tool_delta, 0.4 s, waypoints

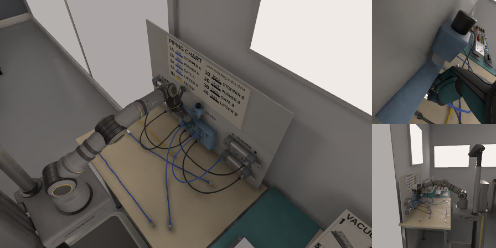R 9 930 822, 3 93 36, 65 26 -72, 7, tips 7 31 104, 17 50 106, 1 51 105. Base. Camera 1058, 0 75 66, 100 -1 0

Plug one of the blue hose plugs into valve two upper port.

R505496501501501499493t511533482i499476488m502486493 B500500500
